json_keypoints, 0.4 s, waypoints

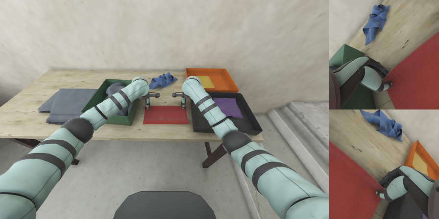R 618 -115 818, -26 3 -97, 96 -9 -26, 13, tips 13 27 104, 18 52 105, 4 54 105. L 618 102 816, -26 -3 -97, -96 -10 26, 17, tips 13 -25 104, 18 -54 105, 3 -54 105. Base. Head 0 40. Camera 166 0 1327, 64 0 -77, 0 -100 0
{"right": {"points": [649.2, -118.8, 933.5, 602.4, -113.8, 821.9, 634.5, -117.0, 813.3], "thumb": [13.0, 26.7, 103.5], "index": [18.0, 51.7, 104.6], "middle": [3.6, 53.7, 104.8]}, "left": {"points": [648.4, 106.2, 931.8, 600.0, 100.4, 820.7, 635.1, 104.1, 811.2], "thumb": [12.9, -24.9, 103.8], "index": [17.7, -53.9, 104.9], "middle": [3.4, -54.1, 104.8]}, "base": [0.0, 0.0, 0.000], "head": [0.000, 0.699]}

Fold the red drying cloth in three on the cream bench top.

{"right": {"points": [645.5, -118.8, 936.3, 602.1, -113.7, 823.7, 627.1, -116.4, 817.0], "thumb": [13.1, 31.8, 103.1], "index": [17.5, 47.4, 104.3], "middle": [3.6, 49.1, 104.7]}, "left": {"points": [644.6, 105.0, 935.3, 600.7, 100.4, 822.9, 626.6, 103.1, 815.9], "thumb": [13.0, -30.5, 103.7], "index": [17.7, -47.5, 104.7], "middle": [3.4, -49.2, 104.6]}, "base": [-0.1, 0.0, 0.000]}
